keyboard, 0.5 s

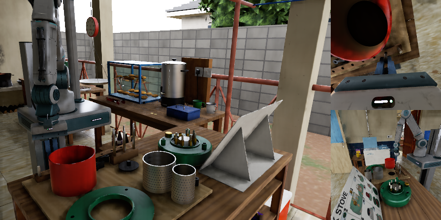R -403 383 772, 0 100 0, -86 0 -51, 9. Camera 1279, 1 26 97, 100 -2 0

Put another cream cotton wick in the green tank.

> r11 x1
